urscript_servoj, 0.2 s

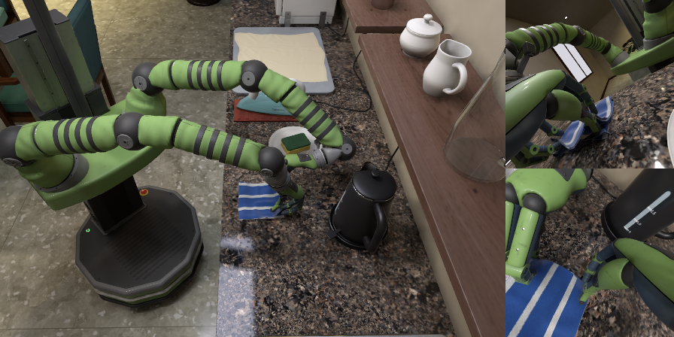R joints -42 81 -26 34 16 59 -18, 701 234 33, -20 -20 -96, 66 70 -28, 18, tips 15 25 147, 23 57 144, 6 57 144. L joints 23 63 6 51 -152 -114 46, 620 305 35, -28 -55 -79, 43 66 -62, 16, tips 15 -26 146, 23 -57 144, 6 -57 144. Torso joints 481. Camera 1096 -303 991, -45 47 -76, 72 70 1
servoj([-0.7254, 1.4107, -0.4568, 0.5864, 0.2865, 1.0282, -0.3054]) # right
rq_move(217) # right
set_thumb([0.015, 0.025, 0.147]) # right
set_index([0.023, 0.057, 0.144]) # right
set_middle([0.006, 0.057, 0.144]) # right
servoj([0.4036, 1.0937, 0.1025, 0.8871, -2.6472, -1.9975, 0.8039]) # left
rq_move(220) # left
set_thumb([0.015, -0.026, 0.146]) # left
set_index([0.023, -0.057, 0.144]) # left
set_middle([0.006, -0.057, 0.144]) # left
set_torso([0.481])

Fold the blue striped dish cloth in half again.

servoj([-0.7273, 1.4061, -0.4566, 0.5945, 0.2865, 1.0254, -0.3066]) # right
rq_move(204) # right
set_thumb([0.015, 0.020, 0.147]) # right
set_index([0.023, 0.062, 0.144]) # right
set_middle([0.006, 0.062, 0.144]) # right
servoj([0.4020, 1.0876, 0.1025, 0.8935, -2.6450, -1.9968, 0.8060]) # left
rq_move(209) # left
set_thumb([0.015, -0.021, 0.146]) # left
set_index([0.023, -0.060, 0.144]) # left
set_middle([0.006, -0.061, 0.144]) # left
